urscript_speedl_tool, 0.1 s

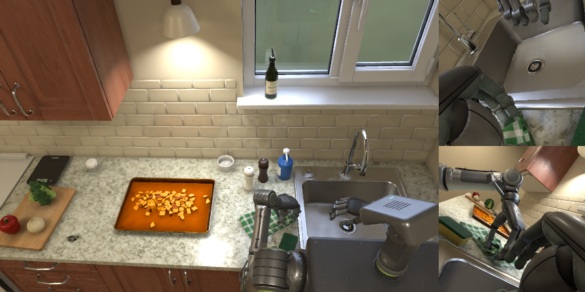R 430 1304 894, -59 79 16, -76 -62 21, 40, tips 18 26 148, 25 84 149, 5 84 149, -15 85 145, -33 88 130. L 230 1353 945, 5 100 2, -87 5 -48, 40, tips 18 -27 148, 25 -84 149, 5 -85 149, -15 -85 144, -33 -87 130. Camera 2292, -4 68 73, 100 7 0

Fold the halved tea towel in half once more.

speedl(in_tool([0.000, 0.000, 0.000, 0.00, 0.00, 0.00]), a=5) # right
rq_move(165) # right
set_thumb([0.000, 0.000, 0.000]) # right
set_index([0.000, 0.000, 0.000]) # right
set_middle([0.000, 0.000, 0.000]) # right
set_ring([0.000, 0.000, 0.000]) # right
set_little([0.000, 0.000, 0.000]) # right
speedl(in_tool([0.005, -0.008, -0.062, 0.00, 0.00, 0.00]), a=5) # left
rq_move(165) # left
set_thumb([0.000, 0.000, 0.000]) # left
set_index([0.000, 0.000, 0.000]) # left
set_middle([0.000, 0.000, 0.000]) # left
set_ring([0.000, 0.000, 0.000]) # left
set_little([0.000, 0.000, 0.000]) # left
